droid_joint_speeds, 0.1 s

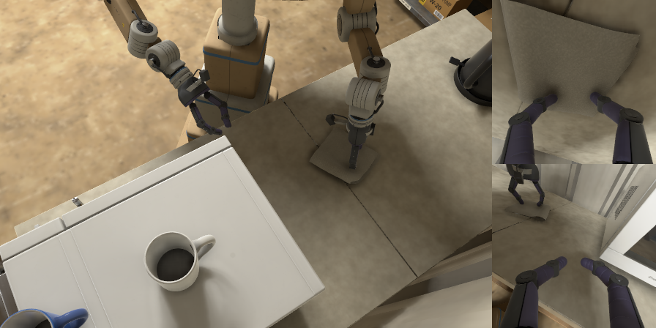R joints 13 16 -51 91 -18 -16 94, 379 53 962, 46 79 -41, 89 -38 25, 21, tips 0 -19 146, 0 18 146. L joints 0 9 18 103 -33 -96 8, 331 428 901, 12 25 -96, -99 14 -8, 51, tips 0 34 146, 0 -34 146. Torso joints 665. Camera 892 197 1837, -43 -6 -90, -24 97 5

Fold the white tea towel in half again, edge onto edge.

[0.00, 0.00, 0.00, 0.01, 0.00, 0.00, 0.00, 0.83, 0.000, 0.000, 0.000, 0.000, 0.000, 0.000, 0.11, 0.01, -0.03, -0.12, 0.01, -0.07, -0.02, 0.23, 0.000, 0.087, -0.009, 0.000, -0.029, 0.000, 0.000]
